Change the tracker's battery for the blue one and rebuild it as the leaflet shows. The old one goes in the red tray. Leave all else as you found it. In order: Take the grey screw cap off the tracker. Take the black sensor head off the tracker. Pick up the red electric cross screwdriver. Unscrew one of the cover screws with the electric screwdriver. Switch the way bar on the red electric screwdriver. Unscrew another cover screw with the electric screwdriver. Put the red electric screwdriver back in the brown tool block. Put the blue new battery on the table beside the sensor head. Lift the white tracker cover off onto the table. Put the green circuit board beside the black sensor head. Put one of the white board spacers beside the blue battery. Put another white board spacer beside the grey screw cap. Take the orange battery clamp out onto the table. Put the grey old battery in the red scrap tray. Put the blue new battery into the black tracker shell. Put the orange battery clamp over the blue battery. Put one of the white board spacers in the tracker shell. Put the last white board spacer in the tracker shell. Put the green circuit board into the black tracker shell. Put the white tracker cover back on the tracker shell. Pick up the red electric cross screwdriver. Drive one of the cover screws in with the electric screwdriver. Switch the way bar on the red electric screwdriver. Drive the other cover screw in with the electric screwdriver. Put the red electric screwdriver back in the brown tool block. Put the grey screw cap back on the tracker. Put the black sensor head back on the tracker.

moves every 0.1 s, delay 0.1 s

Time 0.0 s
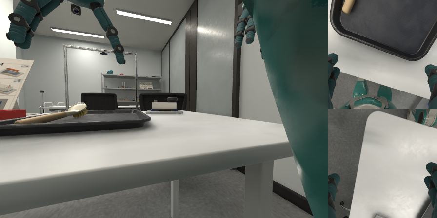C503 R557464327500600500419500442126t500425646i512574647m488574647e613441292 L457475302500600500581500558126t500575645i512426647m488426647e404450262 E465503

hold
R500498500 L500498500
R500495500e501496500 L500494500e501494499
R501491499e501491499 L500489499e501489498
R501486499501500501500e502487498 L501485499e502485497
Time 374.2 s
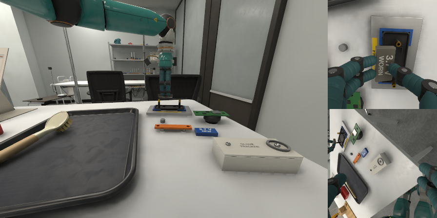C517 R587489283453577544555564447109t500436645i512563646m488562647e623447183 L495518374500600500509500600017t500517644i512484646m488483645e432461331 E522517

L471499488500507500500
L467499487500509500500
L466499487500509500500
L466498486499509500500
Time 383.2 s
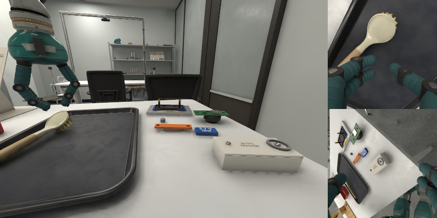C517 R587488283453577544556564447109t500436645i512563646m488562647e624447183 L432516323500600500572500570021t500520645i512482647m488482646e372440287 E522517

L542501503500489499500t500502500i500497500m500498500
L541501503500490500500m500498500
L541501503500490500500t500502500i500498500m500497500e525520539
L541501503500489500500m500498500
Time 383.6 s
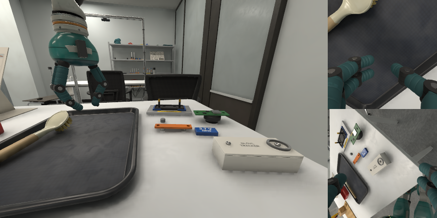C517 R587488283453577544556564447109t500436645i512563646m488562647e624447183 L450516325500600500560500580025t500522645i512479647m488479646e381450304 E522517

L542500503500489500500t500503500i500498500m500498500
L543501503500490500500i500498500m500498500
L543501503500490500500t500503500i500497500m500497500
L543501503500490499500m500498500
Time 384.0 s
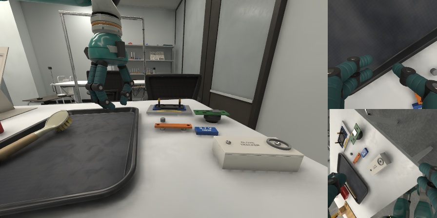C517 R587488283453577544556564447109t500436645i512563646m488562647e624447183 L469516326500600500547500588031t500525645i512477647m488477646e397457319 E522517

L543500504500490499500t500502500i500497500m500498500
L543500504500490500500i500498500
L544501503501490500500t500502500i500498500m500498500
L544502503501489500500m500498500
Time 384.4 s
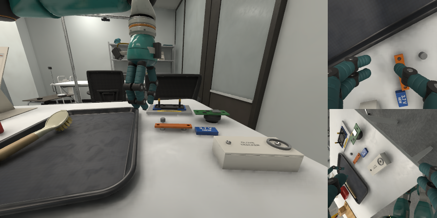C517 R587488283453577544556564447109t500436645i512563646m488562647e624447183 L488516327500600499532501595035t500527645i512474647m488475647e416462328 E522517

L543502503500489499500t500502500i500498500m500497500e542503510
L541503504500490499500
L540504505501491500500t500502500i500498500m500498500
L539508503500492500500
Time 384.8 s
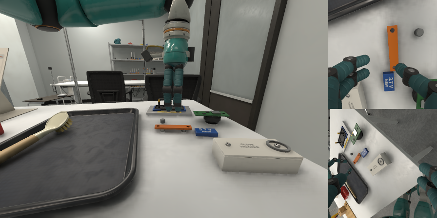C517 R587489282453577544556564447109t500436645i512563646m488562647e624447183 L506518329500600500517500599040t500529645i512472647m488472647e434464332 E522517

L539510502500493499500
L533516501500495499500
L526521501501496500500
L517522500
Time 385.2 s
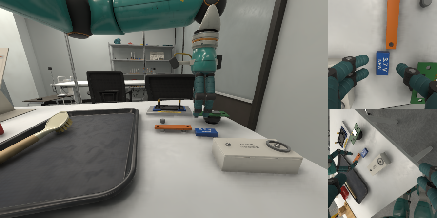C517 R587489282453577544556564447109t500436645i512563646m488562647e623447183 L522524329500600499508501600042t500530645i512471647m488471647e448469331 E522517

L509520500
L504514500500500499500
L502509500
hold
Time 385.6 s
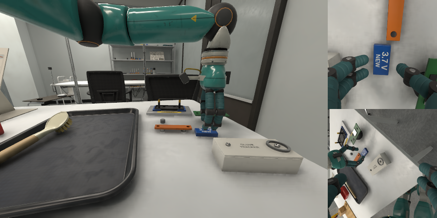C517 R587489283453577544556564447109t500436645i512563646m488562647e623447183 L525531329500600500506500600042t500530645i512471647m488471647e451472331 E522517

hold
hold
L500503499
L500506499
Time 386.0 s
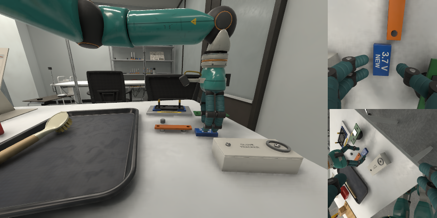C517 R587489282453577544556564447109t500436645i512563646m488562647e624447183 L525532329500600500507500600042t500530645i512471647m488471647e451473331 E522517

L499507499
L500507499
L500506500
L500505500
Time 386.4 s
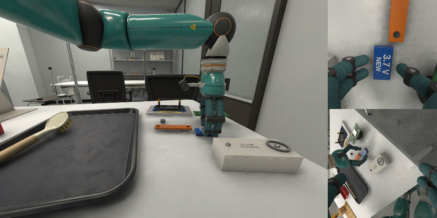C517 R587489282453577544556564447109t500436645i512563646m488562647e624447182 L525535329500600500507500600042t500530645i512471647m488471647e451474331 E522517

L500504500
L500503500
hold
hold
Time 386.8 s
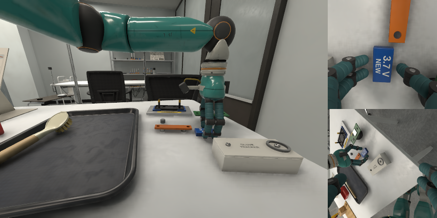C517 R587489282453577544556564447109t500436645i512563646m488562647e624447183 L525537329500600500507500600042t500530645i512471647m488471647e451475331 E522517

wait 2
Lt500496500i500505500m500504500
Lt500488500i500513500m500512500
Lm500512500
Lt500488500i500513500m500512500
L500501500t500498499i500502499m500501499
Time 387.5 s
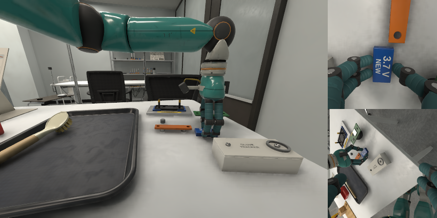C517 R587489282453577544556564447109t500436645i512563646m488562647e624447183 L525537329500600500507500600026t500523646i512479648m488479647e451475331 E522517

L500501500t500495497i500504497m500503498
Lt500491496i500507496m500505497
Lt500491497
Lm500506498
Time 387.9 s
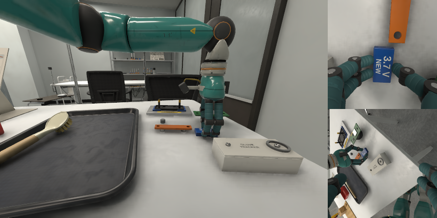C517 R587489283453577544556564447109t500436645i512563646m488562647e624447183 L525537329500600500507500600026t500522645i512480647m488479647e451475331 E522517

Li500507498
hold
hold
L500496500
L500492501
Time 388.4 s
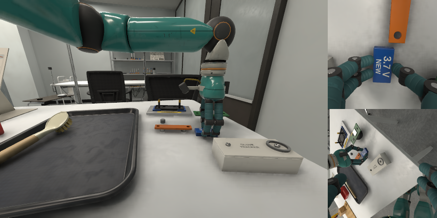C517 R587489282453577544556564447109t500436645i512563646m488562647e624447183 L525537329500600500507500600026t500522645i512480647m488479646e451475331 E522517

L499485502
L498480502
L496478506
L493479511
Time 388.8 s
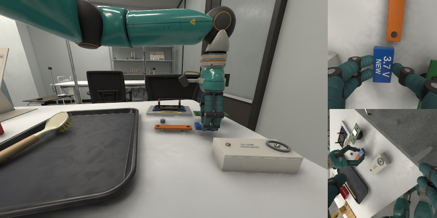C517 R587489282453577544556564447109t500436645i512563646m488562647e624447182 L525530330500600500507500600026t500522645i512480647m488479646e449471331 E522517

L490481517
L489484520
L488486523
L488488524
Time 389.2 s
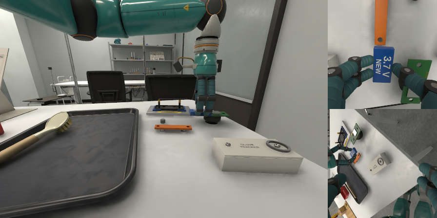C517 R587489282453577544556564447109t500436645i512563646m488562647e624447183 L520522337500600500507500600026t500522645i512480647m488479646e445467332 E522517

L488490524
L488493525
L488496526
L488498528
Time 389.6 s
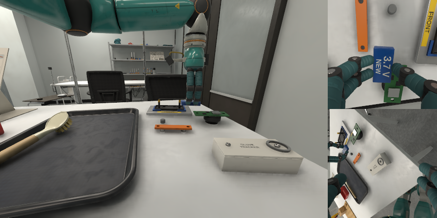C517 R587489282453577544555564447109t500436645i512563646m488562647e624447182 L515518348500600500507500600026t500522645i512480647m488479646e442465332 E522517

L488499528
L488499528
L488499528
L487499528
